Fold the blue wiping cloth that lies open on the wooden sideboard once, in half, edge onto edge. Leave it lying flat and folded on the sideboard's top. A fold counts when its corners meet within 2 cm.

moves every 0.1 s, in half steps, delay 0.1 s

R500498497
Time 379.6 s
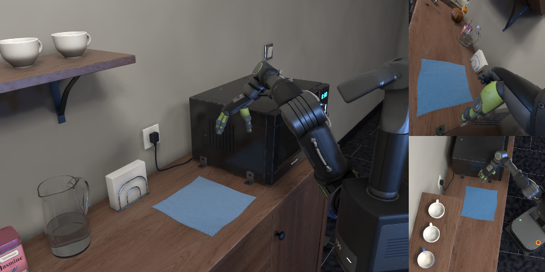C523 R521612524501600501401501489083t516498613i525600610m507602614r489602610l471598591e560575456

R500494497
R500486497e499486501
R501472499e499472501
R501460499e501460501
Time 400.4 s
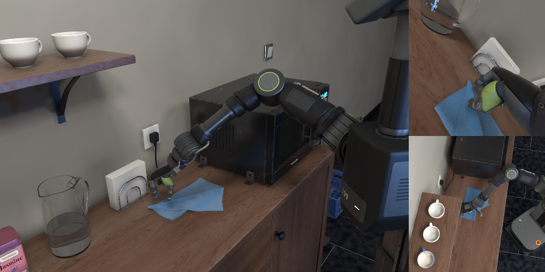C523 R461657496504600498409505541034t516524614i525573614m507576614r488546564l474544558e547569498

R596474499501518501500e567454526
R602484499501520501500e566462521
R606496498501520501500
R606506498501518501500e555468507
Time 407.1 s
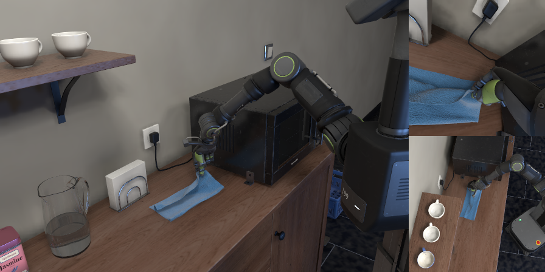C523 R492656530507598479469522593000t517546612i525559612m506558613r488548555l474546551e560559502

R498536521497510500500
R498534515497506500500
R499530514499504501500
R501516507
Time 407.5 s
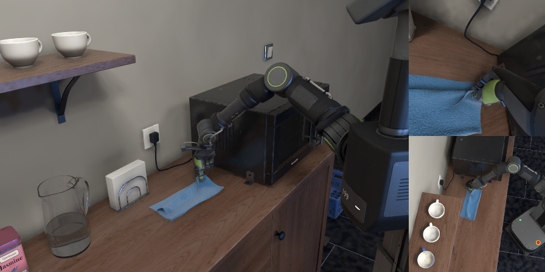C523 R491665535506597476476525594000t517546612i525559612m506558613r488548555l474546551e557567505

hold
hold
hold
hold
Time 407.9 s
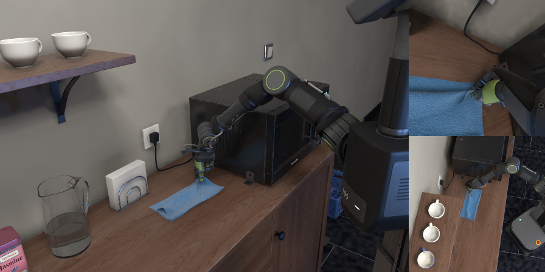C523 R491667536505597476477525594000t517546612i525559612m506558613r488548555l474546551e556568506

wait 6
Rt502511496i499493498m500496498
Rt500499500i500502501m500504500r500500502l500500501
R500498497t500485502i501512502m501514501r500498505l501499504
Rt500479502i500517502m500517501r500499507l500498506
Rt500481501r500499506l500499503
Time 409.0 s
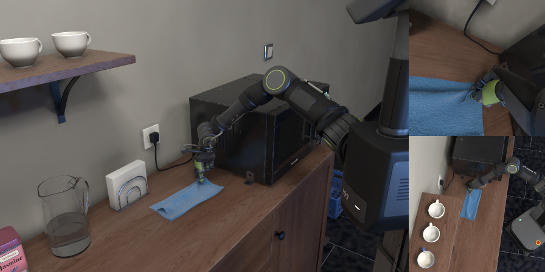C523 R491667536505597476477525594011t517538613i526565613m507566614r488546559l474545554e556568505

Rm500507500l500499503
Rt500496500i500502500r500500502l500500502
hold
hold
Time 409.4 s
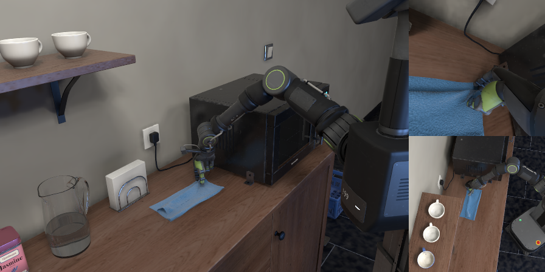C523 R491667536505597476477525594035t517524614i525576614m507576614r488546564l474544558e556568505

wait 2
R500496500
R500496500503502500500
R500496497507502502500
R499496496513500502500
R496494496518500505500
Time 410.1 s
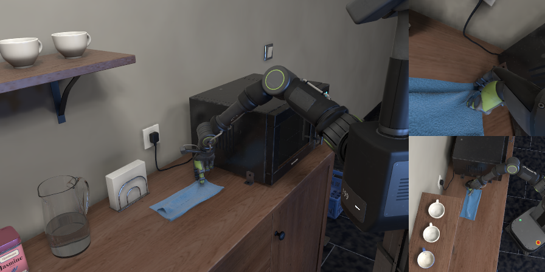C523 R491667537505597478478523595035t517524614i525576614m507576614r488546564l474544558e555568504

R496496496521500505500e469482460
R495498494521500505500
R493500495521500505500
R493502495521500505500
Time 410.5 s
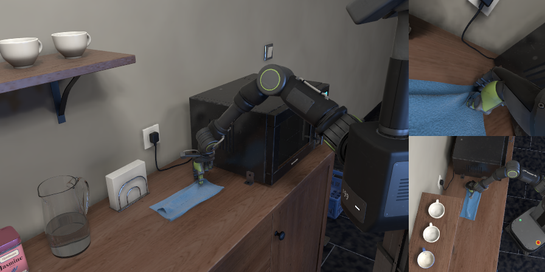C523 R489666536501600492477508597035t517524614i525576614m507576614r488546564l474544558e549564497

R496500496517500504500
R499500496
hold
hold
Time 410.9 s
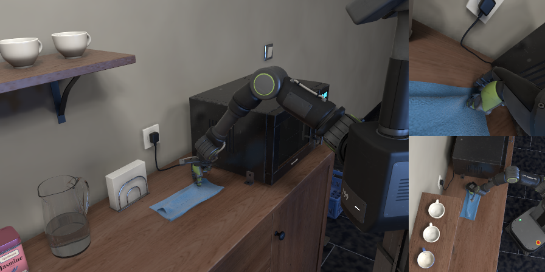C523 R488667536499600503477496597035t517524614i525576614m507576614r488546564l474544558e544564490

hold
hold
R501496499
R503496500
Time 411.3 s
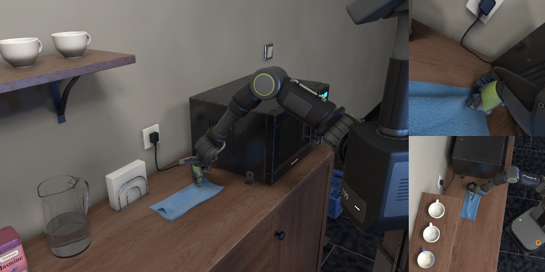C523 R488667536499600503477497597035t517524614i525576614m507576614r488546564l474544558e544564490

hold
hold
hold
R499500499
R496504501
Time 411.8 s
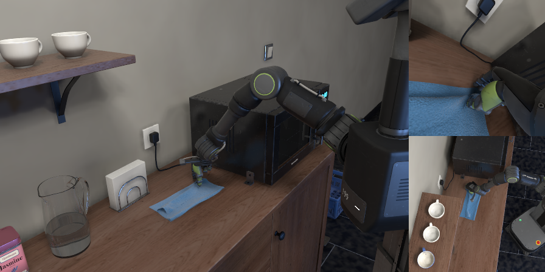C523 R488666536499600503477497597035t517524614i525576614m507576614r488546564l474544558e544564490

R491504505
R484500509
R480498510
R481498512
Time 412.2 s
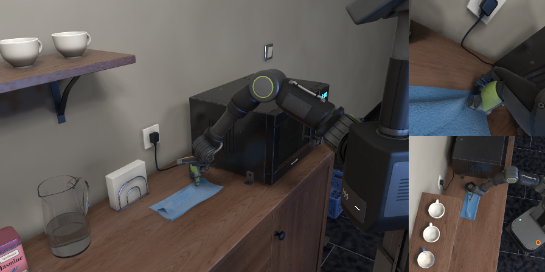C523 R485667538499600503477497597035t517524614i525576614m507576614r488546564l474544558e544566491

R481498512
R481496512
R488498505501500501500
hold
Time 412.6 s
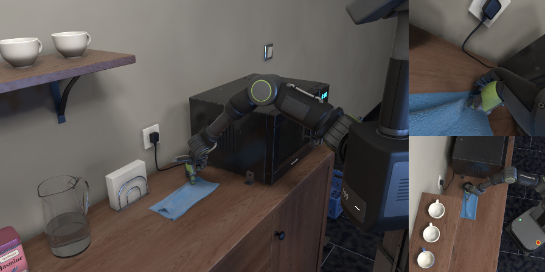C523 R481667541499600503477497597035t517524614i525576614m507576614r488546564l474544558e543569493

hold
hold
R504490496
R509484495
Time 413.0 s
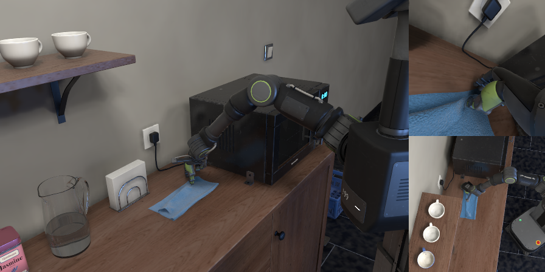C523 R481667541499600504477496597035t517524614i525576614m507576614r488546564l474544558e543570493

R515474492
R523466490
R534460493
R547458498e530452494
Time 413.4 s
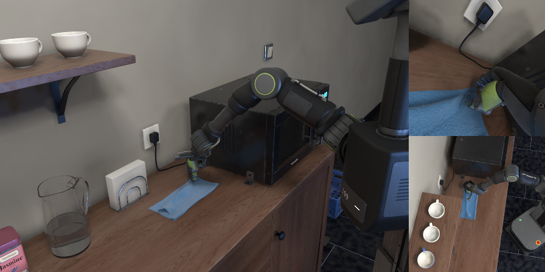C523 R485660539498600504477496597035t517524614i525576614m507576614r488546564l474544558e547562493

R554464502
R552476504
R534488502
hold
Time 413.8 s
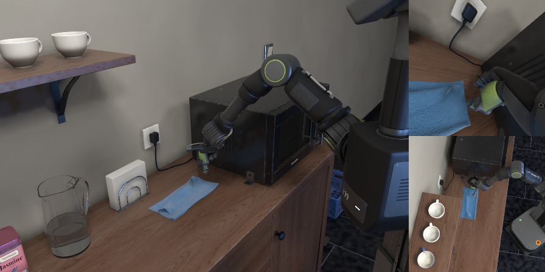C523 R495655540498600504477496597035t517524614i525576614m507576614r488546564l474544558e552555491

hold
hold
hold
hold
R482506492510500502500
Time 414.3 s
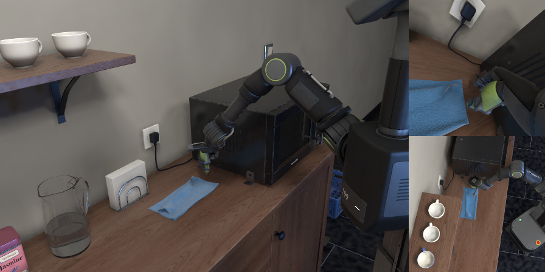C523 R495655540499600504477496597035t517524614i525576614m507576614r488546564l474544558e553554491

R462518488520500504500
R457532485525500504500
R464540487525500507500
R475536493518500505500
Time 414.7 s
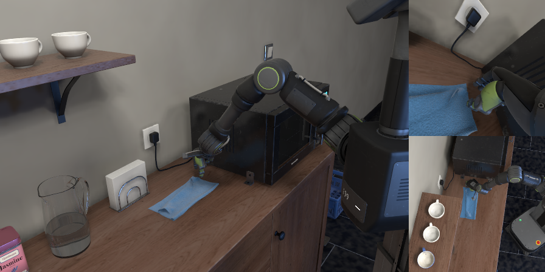C523 R489659539497599515477485596035t517524614i525576614m507576614r488546564l474544558e544559485

R480528499510500505500
R484514506
R485504511501500501500
R485498513
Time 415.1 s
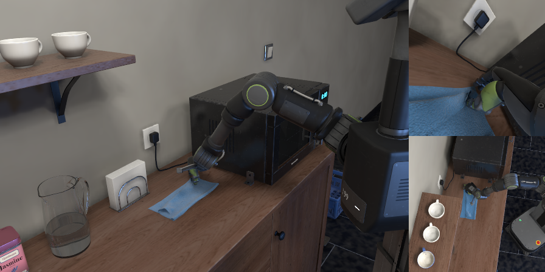C523 R484665539494597524477475594035t517524614i525576614m507576614r488546564l474544558e538567482

R485496513
R489498515
R494498517
R498498518
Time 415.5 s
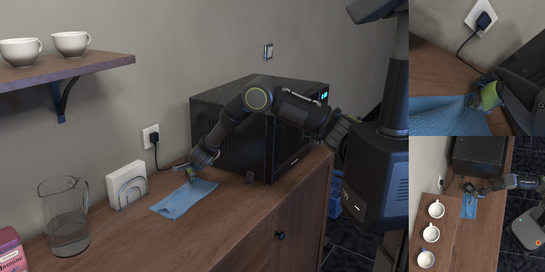C523 R480666542494597524477475594035t517524614i525576614m507576614r488546564l474544558e538570484

R502498517
R504496510
hold
hold
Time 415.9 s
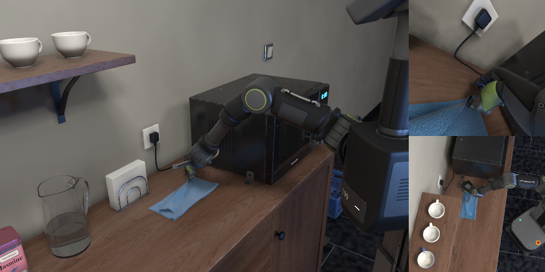C523 R480666546494597524477475594035t517524614i525576614m507576614r488546564l474544558e538571486

hold
hold
R500496492503500500500t500498500i500502500m500502500
R499494484504500502500t500492500i500508500m500507500
R500494479504500502500t500488500i500512499m500512500
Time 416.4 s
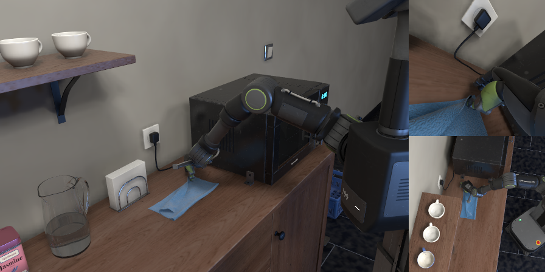C523 R480665545494597525477475594036t517524614i525576614m507577614r488546564l474544558e538571485

R500492476506500500500
R501494475506500500500
R501494475506500503500
R504496475506500503500
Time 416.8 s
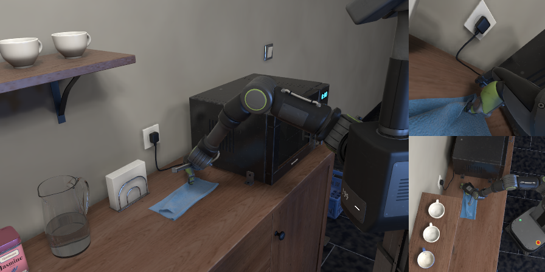C523 R480664541493596528477471593058t516513614i525588613m507588614r488546564l474544558e537570482

R503496473506500500500
R501496472506500500500
R501496475504500502500
R497498479503500500500
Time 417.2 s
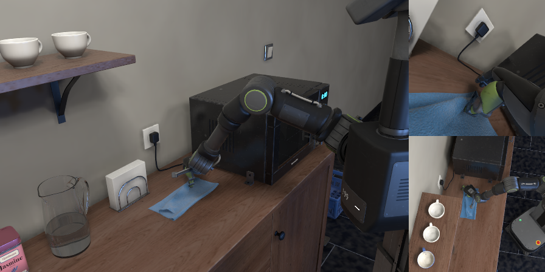C523 R480664536492594532478467592060t516512614i525588613m507588614r488546564l474544558e535569478

R491498484
R485500489
R480500496
R476498500
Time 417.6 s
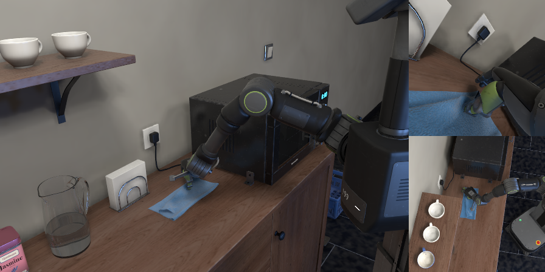C523 R478664532492594533478466591060t516512614i525588613m507588614r488546564l474544558e535569476

R475496499
R475496499
R473496500
R474498502
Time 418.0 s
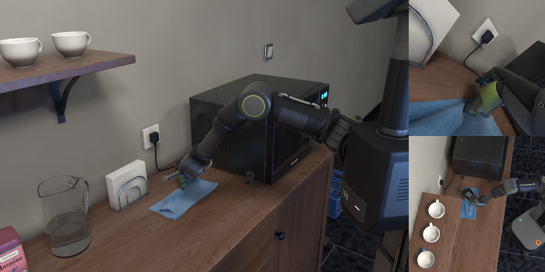C523 R472664533492594533478466591060t516512614i525588613m507588614r488546564l474544558e534573477

R477498502
R487498501
hold
hold
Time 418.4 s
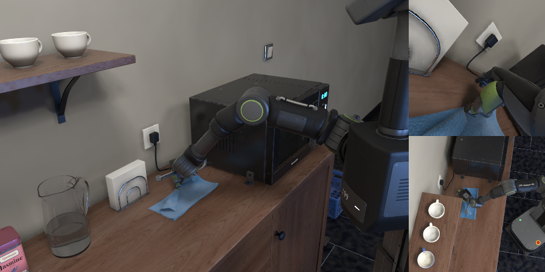C523 R467664533492594533478466591060t516512614i525588613m507588614r488546564l474544558e533576478

hold
hold
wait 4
R504478496e502484493
R505460490
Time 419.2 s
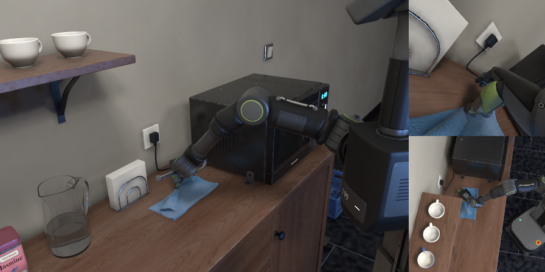C523 R467664533492594533478466591060t516512614i525588613m507588614r488546564l474544558e533576478

R504454472501502501500
R502462452500506500500
R498474429500508500500
R495484415500510500500
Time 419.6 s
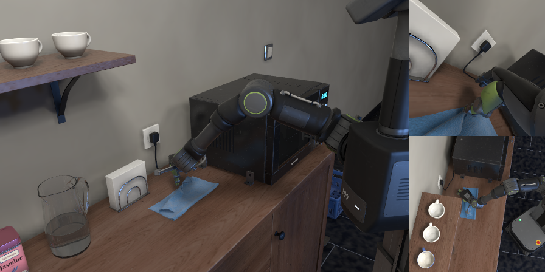C523 R468656528492594533480466592060t516512614i525588613m507588614r488546564l474544558e534569475

R496492406500512500500
R496498406500514500500
R494502408499514499500
R494504413499510499500
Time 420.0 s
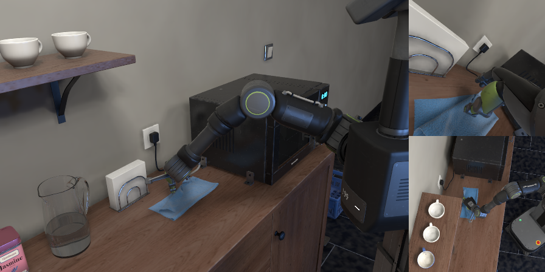C523 R466654509495594534488466593060t516512614i525588613m507588614r488546564l474544558e533569467

R493512427500506500500
R496516442
R499512466500500500500
hold
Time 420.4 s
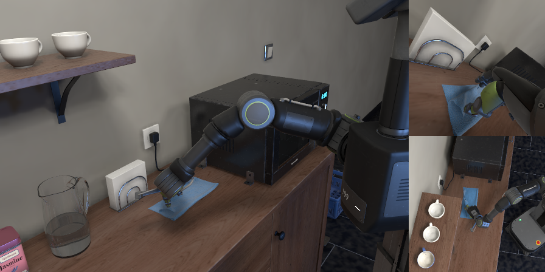C523 R465657494497594534493466594060t516512614i525588613m507588614r488546564l474544558e531574460

hold
hold
R499514501503500500500
R496530501506500500500e492534485
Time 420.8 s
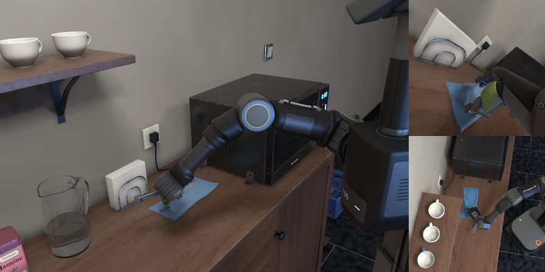C523 R465657492497594534492466594060t516512614i525588613m507588614r488546564l474544558e530574459

R496532504508500500500
R497522508
R499512514504498502500
R501502518501496501500
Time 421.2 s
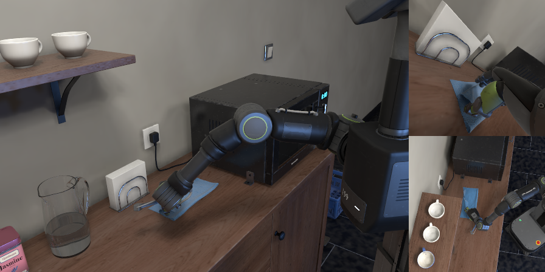C523 R463664494497592538492462592060t516512614i525588613m507588614r488546564l474544558e529581457

R499498520500494500500
R496496520500492500500
R498498518500492500500
R496496517501492501500
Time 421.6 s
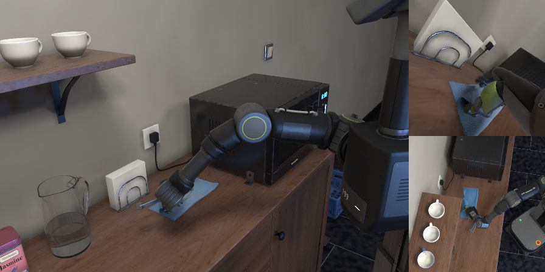C523 R463664498495592538488461592060t516512614i525588613m507588614r488546564l474544558e529581459

R492494515501494501500
R491494514
R494496508
hold
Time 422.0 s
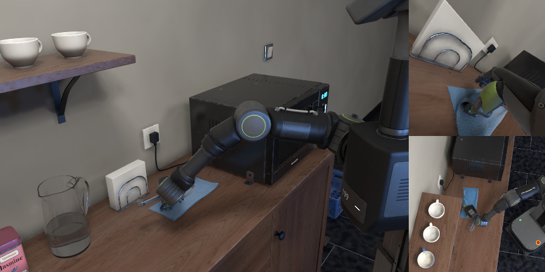C523 R461664502494592538485461591060t516512614i525588613m507588614r488546564l474544558e529581461

hold
hold
hold
R496498501500498500500t500504500i500497501m500497500
R488498505497496500500t500506500i500495501m500495500
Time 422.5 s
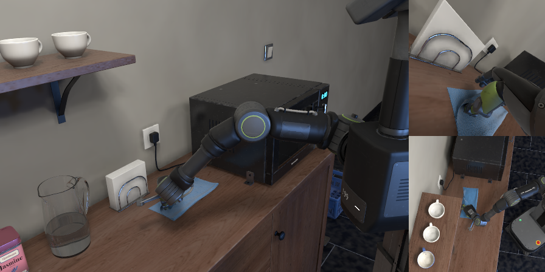C523 R460664502493592538485461591060t516512614i525588613m507588614r488546564l474544558e529581461

R484498506496494498500m500495500
R481500503494492500500t500505500i500496501m500495500
R483500502494490500500t500503499i500498500m500498500
R481500503494492500500t501515497i500493500m500493499r500500498l500500498
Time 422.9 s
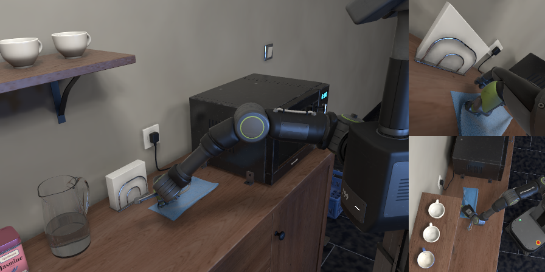C523 R457664503492593535480464591047t516518614i525582614m507582614r488546564l474544558e529583463

R483500505494492500500t500502500i500501500m500498500r500500499l501500500
R481500506494492500500t500510498i500496500m500494499r500500499l500500499
R483498508496492498500t499494501i500501500m500502500r500500501l500500501
R484498506497492500500i500501500
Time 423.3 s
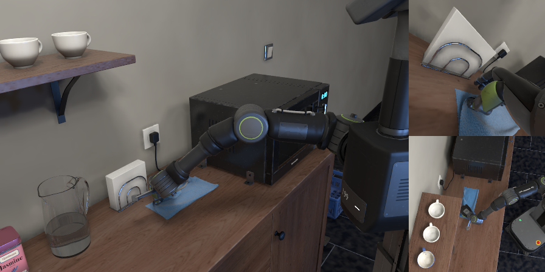C523 R452665505491595531475468591034t517527612i525579614m507577614r488546563l474544557e529584465

R490498504497494500500
hold
hold
hold
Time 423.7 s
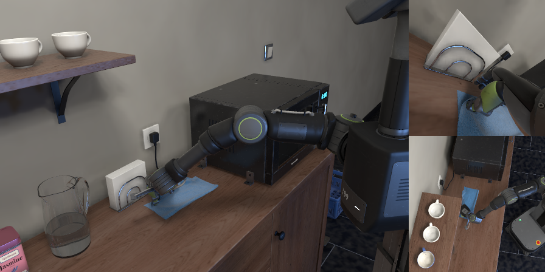C523 R450665506491595529471470591044t516520613i525581614m507580614r488546563l474544558e529585467

hold
hold
hold
hold
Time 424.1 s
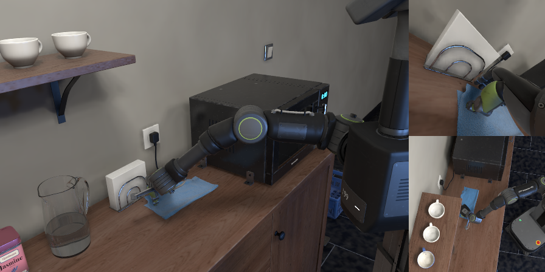C523 R450665506491595529471470591044t516520613i525581614m507581614r488546563l474544558e529585467

hold
hold
hold
hold
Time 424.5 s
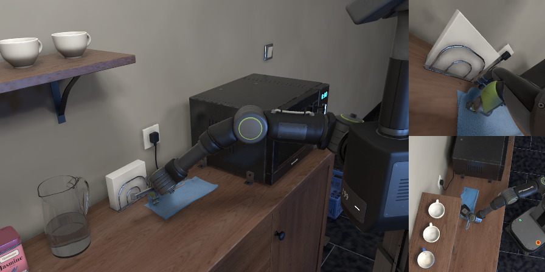C523 R450665506491595529471470591044t516520613i525581614m507581614r488546563l474544558e529585467

hold
hold
R510478493493488498500
R519460488485476495500
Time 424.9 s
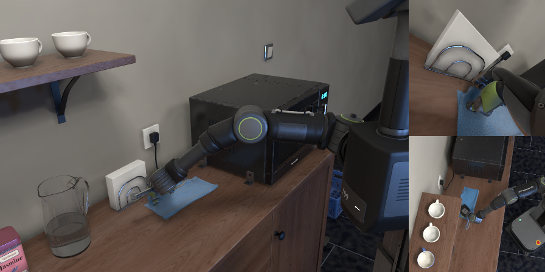C523 R450665505491595528470470591044t516520613i525581614m507581614r488546563l474544558e529585467

R525462483482470492500
R525480483482470492500
R519490482482470489500e524456527
R518494481484470488500e523466531
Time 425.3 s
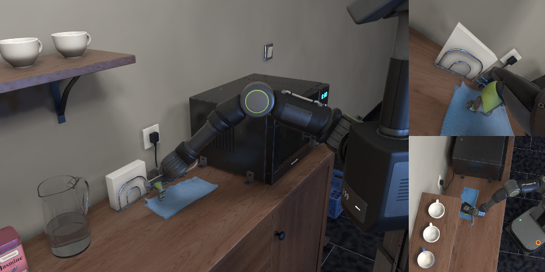C523 R455659502492599514450484585044t516520613i525581614m507581614r488546563l474544558e533570472

R518494481484468488500e525474539
R519496480484468488500
R519504477485470487500
R519512477485470487500
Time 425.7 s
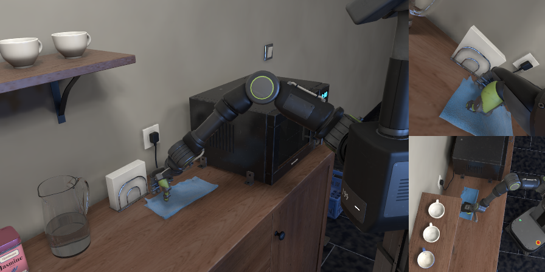C523 R459658498499600501431499572044t516520613i525581614m507581614r488546563l474544558e539564480

R514526482489472488500
R508536488493474493500
R494532497496484496500
R483518505499492499500
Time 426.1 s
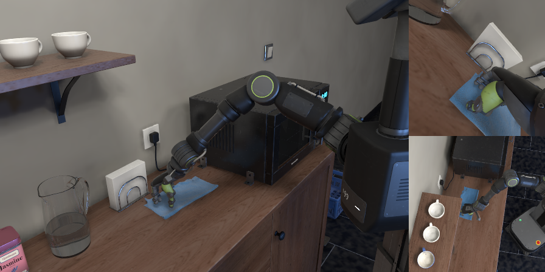C523 R461665495508600495418509557044t516520613i525581614m507581614r488546563l474544558e540567487

R477508510501498501500
R474502513
R474498513
R475498512501500501500
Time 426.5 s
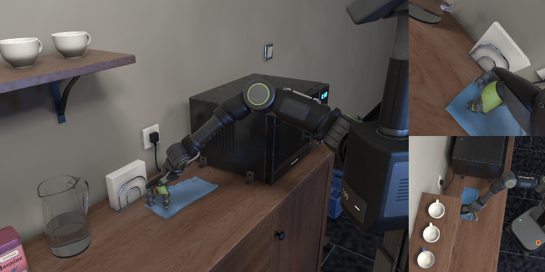C523 R455667497508600495417509556044t516520613i525581614m507581614r488546563l474544558e538574488

R480502510501500504500
R484504506501500504500
R493502501503500503500
R499498499
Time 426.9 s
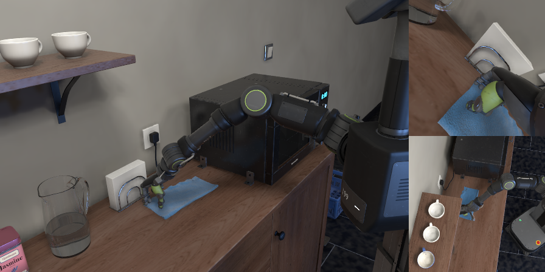C523 R451668499506600495417508556044t516520613i525581614m507581614r488546563l474544558e537578488

hold
hold
R504478499
R510460499501504501500
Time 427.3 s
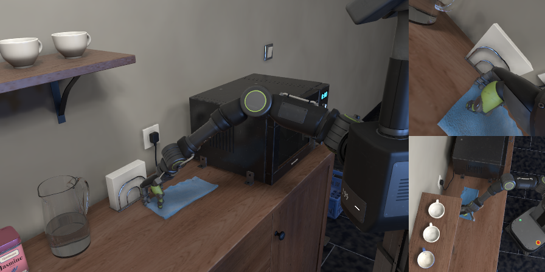C523 R451667499506600496417507556044t516520613i525581614m507581614r488546563l474544558e537578487

R520454498503514503500
R531460499503524506500
R538468503505530506500e510446472
R545476508508530506500e509450468
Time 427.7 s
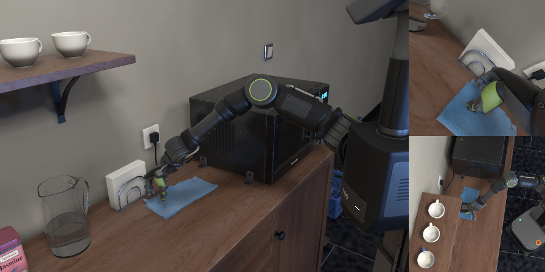C523 R455659500502600497425503566044t516520613i525581614m507581614r488546563l474544558e539569487

R552484512508532506500
R554488518507530505500
R536492513503518503500
R515496505501508501500
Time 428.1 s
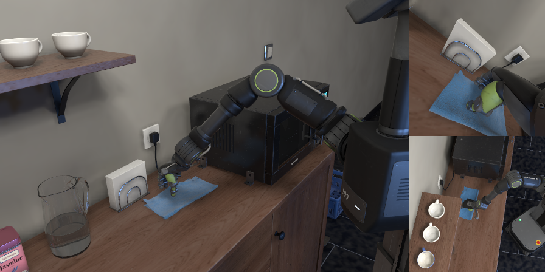C523 R465655503497600503440496580044t516520613i525581614m507581614r488546563l474544558e542560481

hold
hold
hold
hold
